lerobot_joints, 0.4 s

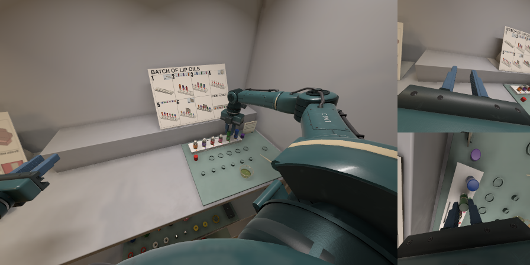R joints 88 71 -103 70 94 -76 74, 459 -546 86, 0 0 -100, -97 -25 0, 21. L joints -61 135 33 118 -36 -43 -36, 561 141 245, 86 -50 -14, -50 -86 0, 32. Torso joints 415. Base. Head -37 38. Camera 97 -52 536, 63 -48 -61, -61 -79 0
{"right_j1.pos": 88.3, "right_j2.pos": 71.1, "right_j3.pos": -102.7, "right_j4.pos": 69.6, "right_j5.pos": 94.4, "right_j6.pos": -76.4, "right_j7.pos": 73.6, "right_grip.pos": 19, "left_j1.pos": -61.3, "left_j2.pos": 135.5, "left_j3.pos": 33.4, "left_j4.pos": 118.1, "left_j5.pos": -36.4, "left_j6.pos": -43.0, "left_j7.pos": -36.3, "left_grip.pos": 29, "t1.pos": 415.2, "forward.pos": 0.0, "left.pos": 0.0, "turn_left.pos": 0.0, "pan.pos": -37.4, "tilt.pos": 37.8}

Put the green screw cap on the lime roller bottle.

{"right_j1.pos": 87.4, "right_j2.pos": 71.2, "right_j3.pos": -102.7, "right_j4.pos": 69.5, "right_j5.pos": 94.8, "right_j6.pos": -75.7, "right_j7.pos": 128.0, "right_grip.pos": 11, "left_j1.pos": -61.4, "left_j2.pos": 135.7, "left_j3.pos": 33.4, "left_j4.pos": 118.0, "left_j5.pos": -36.3, "left_j6.pos": -43.0, "left_j7.pos": -36.3, "left_grip.pos": 29, "t1.pos": 415.6, "forward.pos": -0.1, "left.pos": 0.0, "turn_left.pos": 0.0, "pan.pos": -37.3, "tilt.pos": 37.7}
